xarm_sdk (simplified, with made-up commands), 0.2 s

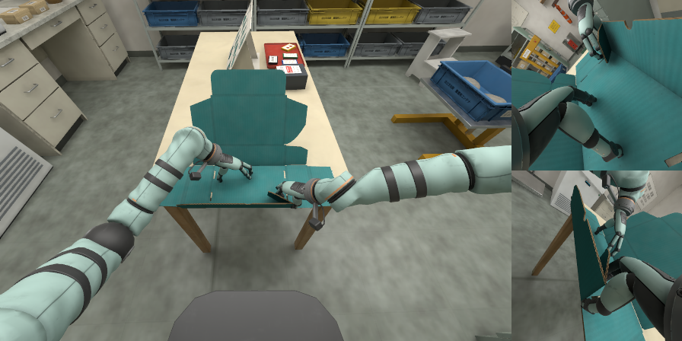R 427 -94 800, 5 7 -100, 65 75 9, 27, tips 12 17 104, 17 56 105, 4 58 105. L 519 70 793, 1 -2 -100, -15 99 -2, 81, tips 15 8 102, 18 -89 104, 3 -92 105. Base. Head 0 45. Camera 151 -1 1334, 59 0 -80, 0 -100 0
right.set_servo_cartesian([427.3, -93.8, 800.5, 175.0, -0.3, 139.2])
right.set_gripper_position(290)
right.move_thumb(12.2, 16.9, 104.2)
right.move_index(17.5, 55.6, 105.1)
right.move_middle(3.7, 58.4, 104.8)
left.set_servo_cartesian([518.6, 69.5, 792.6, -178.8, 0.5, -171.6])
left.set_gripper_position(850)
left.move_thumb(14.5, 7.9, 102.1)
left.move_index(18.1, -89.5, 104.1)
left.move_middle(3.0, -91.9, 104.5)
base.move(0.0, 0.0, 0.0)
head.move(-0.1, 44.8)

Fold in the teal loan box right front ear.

right.set_servo_cartesian([441.1, -113.0, 801.0, 175.1, -0.3, 139.2])
right.set_gripper_position(390)
right.move_thumb(12.2, 10.9, 105.1)
right.move_index(17.5, 63.6, 106.1)
right.move_middle(3.7, 65.4, 105.8)
left.set_servo_cartesian([517.7, 71.7, 783.8, -179.7, 0.0, -171.8])
left.set_gripper_position(747)
left.move_thumb(11.5, 5.9, 102.1)
left.move_index(18.0, -88.5, 104.1)
left.move_middle(5.0, -81.9, 107.4)
base.move(0.0, -0.1, 0.0)
